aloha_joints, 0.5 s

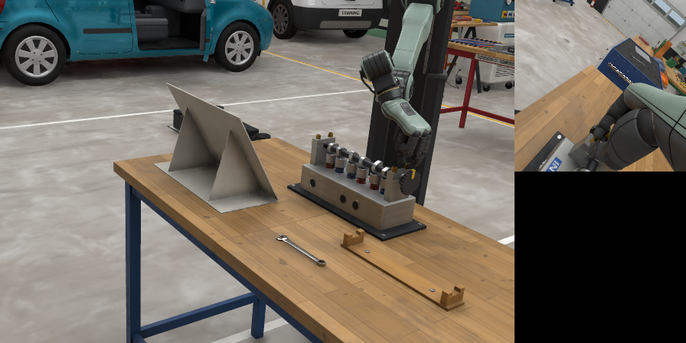R joints 10 45 71 33 -97 -55, 762 4 1044, -1 0 -100, 57 82 -1, 0, tips 19 42 148, 22 69 149, 8 53 77, -14 51 68. Torso joints 703. Base. Camera 2314 -58 1549, -92 -20 -35, -23 97 7
[0.168, 0.790, 1.233, 0.577, -1.697, -0.958, 0.00, 0.019, 0.042, 0.148, 0.022, 0.069, 0.149, 0.008, 0.053, 0.077, -0.014, 0.051, 0.068, 0.703, 0.000, 0.000, 0.000]

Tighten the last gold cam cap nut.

[0.107, 0.652, 1.501, 0.305, -1.580, -0.429, 0.00, 0.023, 0.060, 0.142, 0.025, 0.054, 0.144, 0.008, 0.053, 0.076, -0.014, 0.051, 0.068, 0.703, 0.000, 0.000, 0.000]
